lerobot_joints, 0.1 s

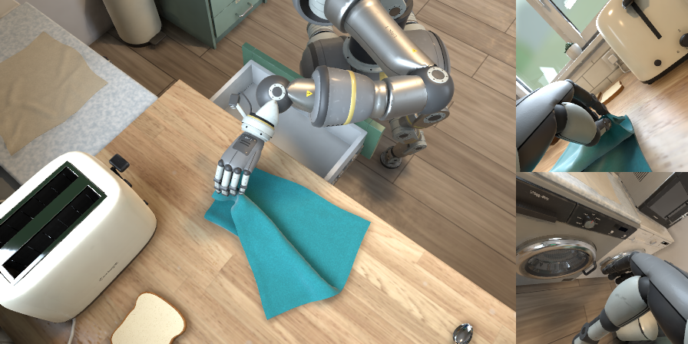R joints 136 17 -77 137 -115 114 -70, 550 23 910, 0 0 -100, 100 0 0, 81, tips 13 -10 103, 18 89 104, 3 89 105, -11 90 102, -24 88 86. L joints -44 61 97 124 32 -65 71, 540 636 964, 31 42 -85, -50 -69 -52, 0, tips 15 -42 100, 18 -54 107, 2 -49 105, -10 -44 103, -23 -45 92. Torso joints 61. Camera 481 965 1696, -1 -43 -90, -99 9 -4
{"right_j1.pos": 135.8, "right_j2.pos": 17.4, "right_j3.pos": -77.4, "right_j4.pos": 137.1, "right_j5.pos": -114.6, "right_j6.pos": 114.4, "right_j7.pos": -69.6, "right_grip.pos": 100, "right_thumb_x.pos": 12.5, "right_thumb_y.pos": -10.3, "right_thumb_z.pos": 103.3, "right_index_x.pos": 17.8, "right_index_y.pos": 89.0, "right_index_z.pos": 104.3, "right_middle_x.pos": 3.3, "right_middle_y.pos": 89.5, "right_middle_z.pos": 105.3, "right_ring_x.pos": -10.5, "right_ring_y.pos": 89.9, "right_ring_z.pos": 102.2, "right_little_x.pos": -23.7, "right_little_y.pos": 87.8, "right_little_z.pos": 85.8, "left_j1.pos": -44.4, "left_j2.pos": 61.1, "left_j3.pos": 96.9, "left_j4.pos": 124.1, "left_j5.pos": 31.6, "left_j6.pos": -64.6, "left_j7.pos": 71.1, "left_grip.pos": 0, "left_thumb_x.pos": 15.0, "left_thumb_y.pos": -41.9, "left_thumb_z.pos": 100.1, "left_index_x.pos": 18.3, "left_index_y.pos": -54.0, "left_index_z.pos": 106.6, "left_middle_x.pos": 1.8, "left_middle_y.pos": -49.2, "left_middle_z.pos": 105.1, "left_ring_x.pos": -10.3, "left_ring_y.pos": -43.5, "left_ring_z.pos": 102.7, "left_little_x.pos": -23.2, "left_little_y.pos": -44.7, "left_little_z.pos": 91.6, "t1.pos": 60.5}

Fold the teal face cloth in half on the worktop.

{"right_j1.pos": 135.8, "right_j2.pos": 17.4, "right_j3.pos": -77.4, "right_j4.pos": 137.0, "right_j5.pos": -114.6, "right_j6.pos": 114.4, "right_j7.pos": -69.6, "right_grip.pos": 100, "right_thumb_x.pos": 12.5, "right_thumb_y.pos": -10.3, "right_thumb_z.pos": 103.3, "right_index_x.pos": 17.8, "right_index_y.pos": 89.0, "right_index_z.pos": 104.3, "right_middle_x.pos": 3.3, "right_middle_y.pos": 89.5, "right_middle_z.pos": 105.3, "right_ring_x.pos": -10.6, "right_ring_y.pos": 89.9, "right_ring_z.pos": 102.2, "right_little_x.pos": -23.7, "right_little_y.pos": 87.8, "right_little_z.pos": 85.8, "left_j1.pos": -43.9, "left_j2.pos": 59.6, "left_j3.pos": 94.4, "left_j4.pos": 126.9, "left_j5.pos": 28.8, "left_j6.pos": -64.7, "left_j7.pos": 73.8, "left_grip.pos": 0, "left_thumb_x.pos": 19.1, "left_thumb_y.pos": -70.8, "left_thumb_z.pos": 79.1, "left_index_x.pos": 15.9, "left_index_y.pos": -24.0, "left_index_z.pos": 92.5, "left_middle_x.pos": 4.2, "left_middle_y.pos": -37.2, "left_middle_z.pos": 98.8, "left_ring_x.pos": -10.3, "left_ring_y.pos": -42.5, "left_ring_z.pos": 101.7, "left_little_x.pos": -23.2, "left_little_y.pos": -44.4, "left_little_z.pos": 91.6, "t1.pos": 60.4}
